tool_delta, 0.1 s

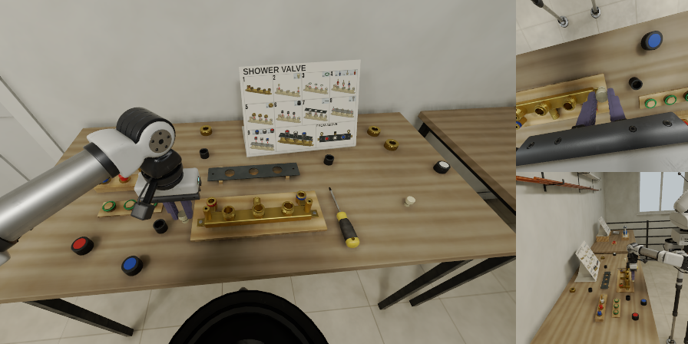R -173 436 279, 0 100 -1, -100 0 -10, 20. Base. Head -6 47. Camera 562, 0 73 68, 100 0 0

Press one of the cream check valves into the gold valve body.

R450479500500499500490 B500500500
